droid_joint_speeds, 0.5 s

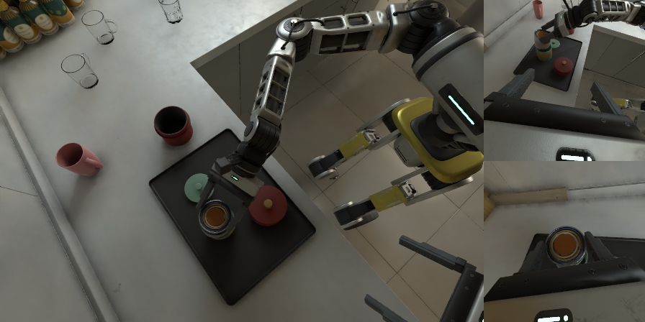R joints 83 26 -82 80 -126 39 34, 661 -18 956, 72 46 -52, 54 -84 0, 76. L joints 45 56 -7 117 -78 84 -19, 423 201 1078, 39 -74 -55, -90 -42 -7, 110. Torso joints 331. Camera 634 76 1505, -13 -33 -94, -92 39 -1

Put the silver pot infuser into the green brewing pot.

[-0.08, 0.03, -0.01, 0.04, -0.09, -0.04, 0.05, 0.40, 0.00, 0.00, 0.00, 0.00, 0.00, 0.00, 0.00, 0.00, 0.000]
